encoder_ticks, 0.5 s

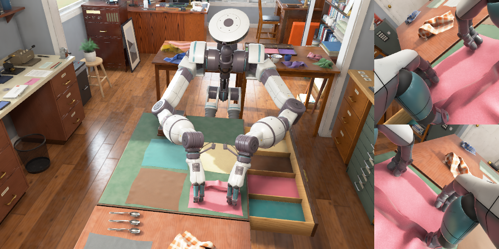R joints 99 19 -53 65 41 -70 25, 1004 -77 821, 1 0 -100, 98 18 1, 62, tips 21 15 153, 30 98 154, 6 98 154. L joints 108 25 -73 67 53 -62 34, 998 87 820, 1 0 -100, -98 17 -1, 66, tips 21 -11 153, 30 -99 155, 6 -98 154. Torso joints 326. Base. Camera 1984 13 1849, -83 -12 -55, -14 99 0
3177,2263,1448,2791,2511,1257,2329,62,21,15,153,30,98,154,6,98,154,3281,2333,1220,2815,2651,1344,2435,66,21,-11,153,30,-99,155,6,-98,154,326,0,0,2048

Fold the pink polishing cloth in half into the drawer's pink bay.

3182,2270,1437,2797,2517,1261,2337,63,22,15,153,30,99,154,6,98,154,3291,2336,1208,2819,2660,1345,2441,55,21,-21,153,30,-97,155,6,-98,154,325,0,0,2048
